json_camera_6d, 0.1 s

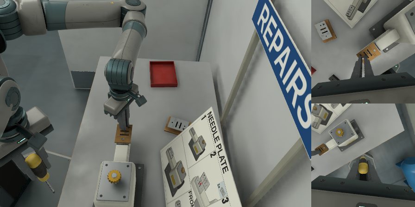R -286 159 614, -4 66 75, -65 55 -52, 29. L -115 79 921, -4 66 75, -51 63 -58, 8. Base. Camera 870, 4 -66 -75
{"right": {"position": [-0.286, 0.159, 0.614], "rotation": [0.756, 0.514, -0.406, -0.653, 0.550, -0.521], "gripper": 0.029}, "left": {"position": [-0.115, 0.079, 0.921], "rotation": [0.858, 0.410, -0.311, -0.513, 0.632, -0.581], "gripper": 0.008}, "base": [0.000, 0.000, 0.000]}

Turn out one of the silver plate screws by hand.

{"right": {"position": [-0.285, 0.159, 0.614], "rotation": [0.756, 0.513, -0.406, -0.653, 0.549, -0.521], "gripper": 0.000}, "left": {"position": [-0.115, 0.079, 0.920], "rotation": [0.974, 0.195, -0.114, -0.222, 0.728, -0.649], "gripper": 0.006}, "base": [0.000, 0.000, 0.000]}
